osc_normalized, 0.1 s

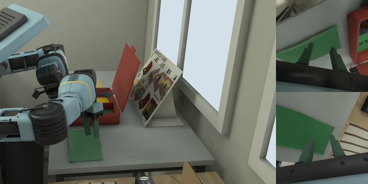R 541 -85 926, 14 -15 -98, 57 -80 20, 40. L 451 40 925, 33 9 -94, 53 80 27, 43. Base. Camera 438 -1217 1533, 21 91 -36, 98 -20 7

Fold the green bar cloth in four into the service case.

[0.018, 0.043, -0.007, 0.019, 0.032, -0.085, 0.24, 0.006, -0.032, -0.003, -0.038, 0.023, 0.080, 0.21, 0.000, 0.000, 0.000]
